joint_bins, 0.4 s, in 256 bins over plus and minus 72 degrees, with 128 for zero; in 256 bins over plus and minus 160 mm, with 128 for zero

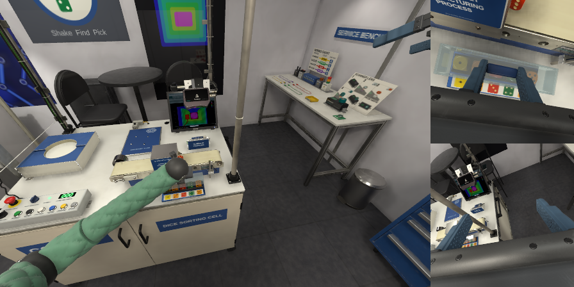R joints 4 74 51 134 -99 90 38, 507 -540 1544, 87 5 -49, -2 -99 -14, 110. L joints 38 29 -58 116 19 -94 62, 716 35 963, 54 0 -84, 0 -100 0, 49. Torso joints 831. Base. Camera 145 -22 1603, 77 -15 -62, -19 -98 0

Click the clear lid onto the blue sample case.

128 128 128 128 128 128 128 255 127 128 128 127 127 130 128 92 128 128 128 128
